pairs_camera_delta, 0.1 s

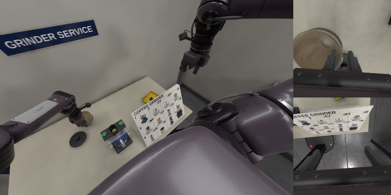R 192 -98 456, 0 64 77, 79 -48 39, 110. L -430 184 688, -1 64 77, 62 60 -50, 28. Base. Camera 753, 0 -63 -77

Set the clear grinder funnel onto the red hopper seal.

R: position x=+0 y=+0 z=+0 | L: position x=+1 y=+3 z=+4 rotation rx=+0.1 ry=+0.0 rz=+0.1 grip=-28 | base forward=+0 left=+0 turn_left=+0.0
